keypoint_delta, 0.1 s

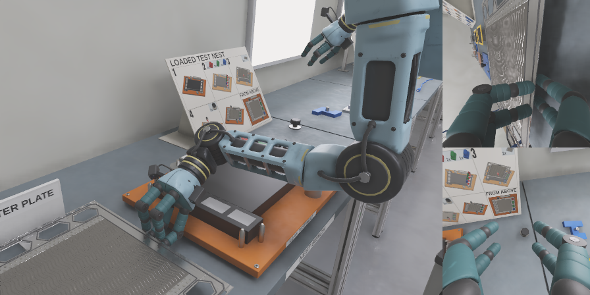R 307 177 1122, -44 76 47, 73 0 69, 50, tips 19 -33 131, 19 33 131, -19 33 131, -19 -33 131. L -117 391 479, -52 51 -68, 31 86 40, 4, tips 19 34 131, 19 14 109, -19 14 109, -19 34 131. Base. Camera 449, 2 41 91, 100 -4 0

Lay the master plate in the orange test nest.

R500500500497500497503500503t500500500i500500500m500500500r500500500 L499506498497494498496485496t500500500i500500500m500500500r500500500 B500500500
